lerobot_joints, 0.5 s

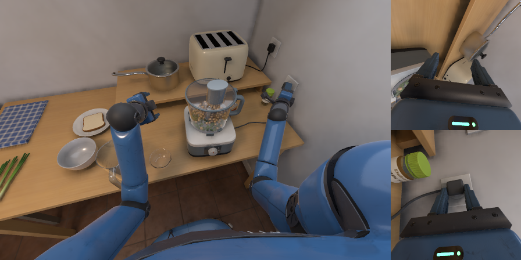R joints 35 19 93 -22 -24 110, 618 -634 150, 72 -69 0, 0 0 100, 39. L joints -20 25 130 -3 -101 -65, 585 43 220, 78 -24 -58, 63 24 74, 78. Torso joints 507. Base. Camera 102 -15 646, 59 -16 -79, -25 -97 0
{"right_j1.pos": 35.1, "right_j2.pos": 19.3, "right_j3.pos": 93.2, "right_j4.pos": -21.8, "right_j5.pos": -24.1, "right_j6.pos": 110.1, "right_grip.pos": 42, "left_j1.pos": -20.2, "left_j2.pos": 24.9, "left_j3.pos": 130.2, "left_j4.pos": -2.5, "left_j5.pos": -100.8, "left_j6.pos": -64.7, "left_grip.pos": 83, "t1.pos": 506.9, "forward.pos": 0.0, "left.pos": 0.0, "turn_left.pos": 0.0}

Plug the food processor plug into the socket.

{"right_j1.pos": 36.4, "right_j2.pos": 20.9, "right_j3.pos": 90.7, "right_j4.pos": -22.2, "right_j5.pos": -23.2, "right_j6.pos": 110.6, "right_grip.pos": 31, "left_j1.pos": -20.7, "left_j2.pos": 25.1, "left_j3.pos": 129.9, "left_j4.pos": -3.1, "left_j5.pos": -100.8, "left_j6.pos": -64.6, "left_grip.pos": 83, "t1.pos": 507.0, "forward.pos": 0.1, "left.pos": 0.0, "turn_left.pos": 0.0}
